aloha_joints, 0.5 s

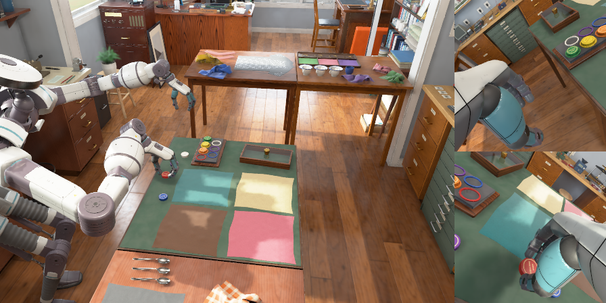R joints 107 39 -75 122 43 -103 91, 695 -82 871, 0 0 -100, 95 -32 0, 31, tips 21 32 153, 30 83 154, 6 83 154. L joints 91 63 -41 90 75 -71 -1, 820 470 925, 0 1 -100, -94 33 0, 54, tips 22 -21 154, 30 -95 155, 6 -96 154. Torso joints 325. Base. Camera 741 -1430 1849, 15 82 -55, 98 -18 0
[1.584, 1.097, -0.719, 1.570, 1.307, -1.241, -0.015, 0.46, 0.022, -0.021, 0.154, 0.030, -0.095, 0.155, 0.006, -0.096, 0.154, 1.862, 0.684, -1.310, 2.126, 0.748, -1.804, 1.587, 0.26, 0.021, 0.032, 0.153, 0.030, 0.083, 0.154, 0.006, 0.083, 0.154, 0.325, 0.000, 0.000, 0.000]

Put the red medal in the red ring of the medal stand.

[1.584, 1.098, -0.719, 1.571, 1.308, -1.242, -0.014, 0.46, 0.022, -0.021, 0.154, 0.030, -0.095, 0.155, 0.006, -0.095, 0.154, 1.917, 0.494, -1.323, 1.868, 0.740, -1.770, 1.531, 0.13, 0.021, 0.043, 0.151, 0.030, 0.076, 0.152, 0.006, 0.078, 0.153, 0.324, 0.000, 0.000, 0.000]
